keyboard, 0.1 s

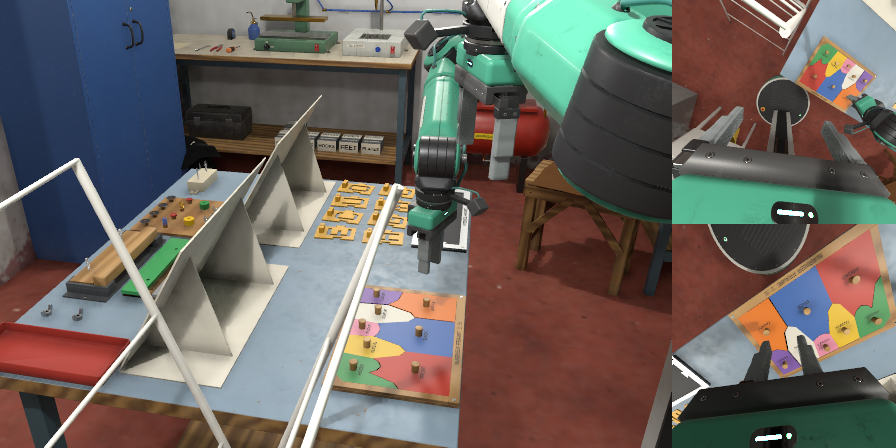R 174 591 1022, 0 100 0, -56 0 -83, 36. L 175 262 722, 0 100 0, -13 0 99, 110. Base. Camera 735, 0 45 89, 100 0 0

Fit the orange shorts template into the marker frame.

esc
